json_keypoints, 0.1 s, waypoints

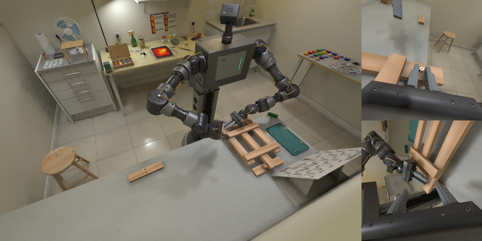R 408 -192 191, -28 77 -57, 50 -39 -77, 70. L 341 -98 92, 0 -87 -49, -100 0 0, 16. Base. Camera 921 -689 975, -64 26 -73, 40 92 -2
{"right": {"points": [442.1, -284.3, 259.9, 385.7, -174.2, 225.9, 431.0, -209.8, 156.1]}, "left": {"points": [341.3, 6.3, 150.9, 322.8, -98.4, 92.4, 358.8, -98.5, 92.3]}, "base": [0.0, 0.0, 0.000]}

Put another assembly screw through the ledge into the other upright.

{"right": {"points": [442.1, -284.8, 259.1, 385.8, -174.5, 225.8, 431.1, -209.6, 155.8]}, "left": {"points": [342.6, 8.2, 189.2, 324.1, -96.5, 130.7, 360.2, -96.6, 130.6]}}
